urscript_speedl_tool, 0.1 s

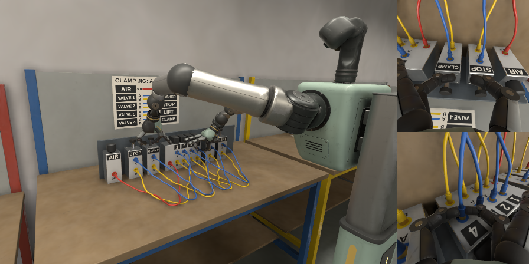R 15 433 1264, -56 82 -16, -68 -56 -48, 6, tips 0 -14 127, 23 103 128, 0 9 130, -23 104 128. L -229 341 1073, -21 92 32, -83 0 -55, 24, tips 0 22 129, 23 -103 129, 0 -20 131, -23 -103 129. Base. Camera 527, 1 25 97, 100 -4 0

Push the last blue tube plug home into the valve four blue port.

speedl(in_tool([0.010, -0.002, -0.003, 0.00, 0.00, 0.00]), a=5) # right
rq_move(255) # right
set_thumb([0.000, -0.051, 0.025]) # right
set_index([0.000, 0.000, 0.000]) # right
set_middle([0.000, 0.075, 0.045]) # right
set_ring([0.000, 0.000, 0.000]) # right
speedl(in_tool([0.000, 0.000, 0.000, 0.00, 0.00, 0.00]), a=5) # left
rq_move(206) # left
set_thumb([0.000, 0.000, 0.000]) # left
set_index([0.000, 0.000, 0.000]) # left
set_middle([0.000, 0.000, 0.000]) # left
set_ring([0.000, 0.000, 0.000]) # left
set_base([0.000, 0.000, 0.00])
